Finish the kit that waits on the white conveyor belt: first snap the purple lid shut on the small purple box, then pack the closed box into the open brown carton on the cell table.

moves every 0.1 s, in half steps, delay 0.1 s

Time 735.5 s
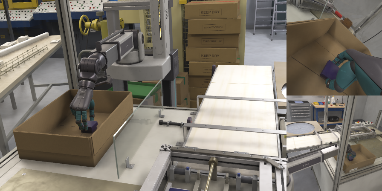C521 R435638543500600501469501405048t516515622i524578623m507578622r492529564l483531557e445589594

Rt501512498i499493500m500494499r500500499
Rt500501500i500501500m500501500r500500499l500500499
Rt500499500r499500500l499500500
Rt500499500r499500500l500500501
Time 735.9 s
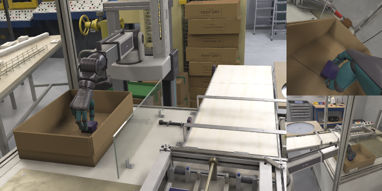C521 R435638543500600501469501405051t516514622i524580623m507579623r492529564l483531556e445589594

Rt500499500i500500499m500501500r500500501l501500501
Rt500499500i500501500r501500500l501500500
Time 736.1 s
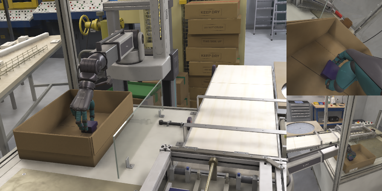C521 R435638543500600501469501405052t516513622i524580622m507580623r492529565l483531557e445589594

R498500499t500495500i500505500m500505500l501500501
Rt500492499i500508500m500508500r500501506l500500506
Rt500491500i500510500m500510500r499501507l500499507
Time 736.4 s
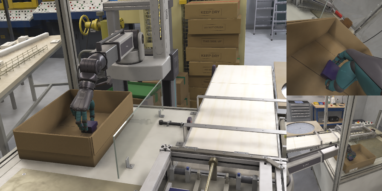C521 R435638543500600501469501405058t516510622i524583623m507583623r493529565l483531557e445589594

Rr499501505l499501507
Rt499498500r499501503l500500503
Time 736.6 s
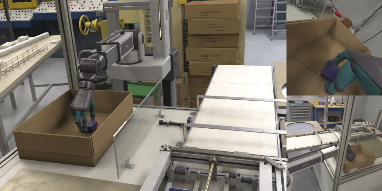C521 R435638543500600501469501405070t516504622i524590623m507589623r492530571l483530562e445589594

Rr500501503l500501502
R498488499r500501503l500501502
